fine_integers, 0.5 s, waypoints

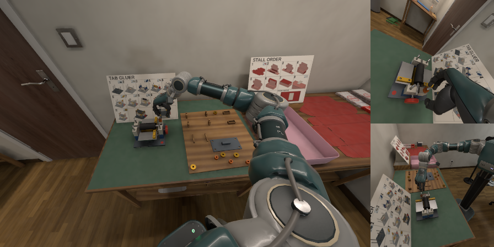R 605 -186 168, 2 1 -100, 73 68 2, 30, tips 15 25 124, 24 70 126, 6 69 125, -10 41 66, -21 39 60. Base. Head -30 47. Camera 124 -44 619, 59 -34 -73, -50 -86 0
60491,-18554,16848,12461,28712,229,2973,1505,2478,12407,2407,6962,12554,578,6940,12492,-1023,4056,6616,-2143,3897,5954,0,0,0,-5271,8201

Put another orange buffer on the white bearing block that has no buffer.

43467,-28078,14654,14515,27828,111,2958,1529,2509,12414,2358,7029,12508,575,6921,12486,-1026,4061,6631,-2112,3898,5956,0,-1,-3,-5266,8200
